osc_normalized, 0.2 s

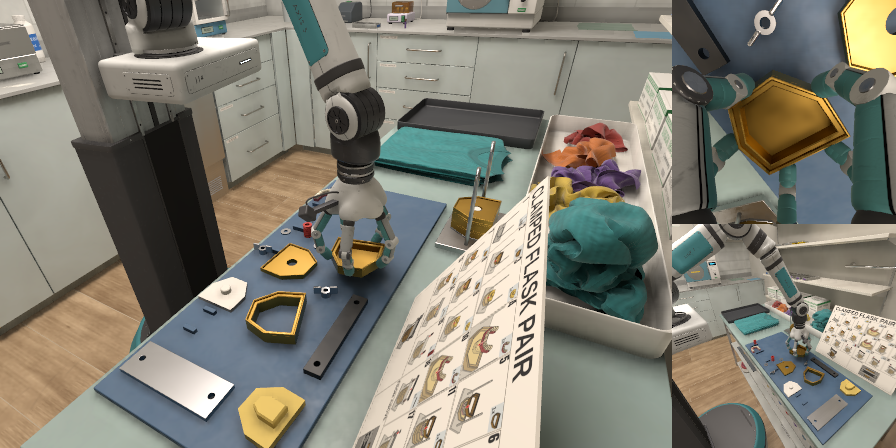R 557 -204 58, 0 0 -100, -7 100 0, 84, tips 0 -51 146, 48 -17 146, 26 42 146, -25 42 146, -47 -17 146. Base. Camera 739 -759 496, -31 78 -54, 94 35 -4

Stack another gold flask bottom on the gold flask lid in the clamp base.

[0.000, 0.003, 0.062, 0.000, 0.000, 0.000, 0.13, 0.000, 0.000, 0.000, 0.000, 0.000, 0.000, 0.007, -0.001, 0.000, -0.008, -0.007, -0.005, -0.001, 0.007, -0.006, 0.000, 0.000, 0.000]
